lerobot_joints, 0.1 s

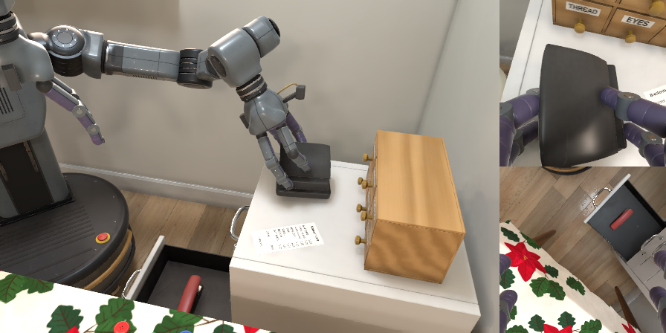R joints 111 5 -72 70 105 -115 -19, 610 92 668, 0 0 -100, 0 100 0, 151, tips 22 -87 176, 22 87 176, -22 87 176, -22 -87 176. L joints 56 64 -24 86 -132 95 -37, 714 549 512, 46 32 -83, 75 -64 17, 28, tips 23 26 172, 22 -21 172, -22 -55 176, -22 55 176. Torso joints 259. Camera 1248 102 1048, -67 41 -62, 52 85 0
{"right_j1.pos": 111.3, "right_j2.pos": 5.5, "right_j3.pos": -71.8, "right_j4.pos": 70.2, "right_j5.pos": 104.7, "right_j6.pos": -115.3, "right_j7.pos": -18.6, "right_grip.pos": 100, "right_thumb_x.pos": 22.1, "right_thumb_y.pos": -87.4, "right_thumb_z.pos": 176.0, "right_index_x.pos": 22.1, "right_index_y.pos": 87.2, "right_index_z.pos": 176.1, "right_middle_x.pos": -22.1, "right_middle_y.pos": 87.2, "right_middle_z.pos": 176.1, "right_ring_x.pos": -22.1, "right_ring_y.pos": -87.2, "right_ring_z.pos": 176.1, "left_j1.pos": 55.6, "left_j2.pos": 64.5, "left_j3.pos": -24.0, "left_j4.pos": 86.1, "left_j5.pos": -131.8, "left_j6.pos": 95.1, "left_j7.pos": -37.4, "left_grip.pos": 19, "left_thumb_x.pos": 22.6, "left_thumb_y.pos": 26.4, "left_thumb_z.pos": 172.3, "left_index_x.pos": 22.1, "left_index_y.pos": -20.9, "left_index_z.pos": 172.2, "left_middle_x.pos": -22.1, "left_middle_y.pos": -55.1, "left_middle_z.pos": 175.5, "left_ring_x.pos": -22.1, "left_ring_y.pos": 55.2, "left_ring_z.pos": 176.2, "t1.pos": 259.3}

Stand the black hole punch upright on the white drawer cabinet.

{"right_j1.pos": 111.3, "right_j2.pos": 5.5, "right_j3.pos": -71.8, "right_j4.pos": 70.3, "right_j5.pos": 104.7, "right_j6.pos": -115.3, "right_j7.pos": -18.5, "right_grip.pos": 100, "right_thumb_x.pos": 22.1, "right_thumb_y.pos": -87.4, "right_thumb_z.pos": 176.0, "right_index_x.pos": 22.1, "right_index_y.pos": 87.2, "right_index_z.pos": 176.1, "right_middle_x.pos": -22.1, "right_middle_y.pos": 87.2, "right_middle_z.pos": 176.1, "right_ring_x.pos": -22.1, "right_ring_y.pos": -87.2, "right_ring_z.pos": 176.1, "left_j1.pos": 54.9, "left_j2.pos": 64.9, "left_j3.pos": -23.8, "left_j4.pos": 86.5, "left_j5.pos": -131.6, "left_j6.pos": 94.7, "left_j7.pos": -37.1, "left_grip.pos": 9, "left_thumb_x.pos": 22.1, "left_thumb_y.pos": 12.3, "left_thumb_z.pos": 167.0, "left_index_x.pos": 23.1, "left_index_y.pos": 1.2, "left_index_z.pos": 165.1, "left_middle_x.pos": -21.1, "left_middle_y.pos": -13.1, "left_middle_z.pos": 168.5, "left_ring_x.pos": -21.1, "left_ring_y.pos": 7.0, "left_ring_z.pos": 163.3, "t1.pos": 259.4}
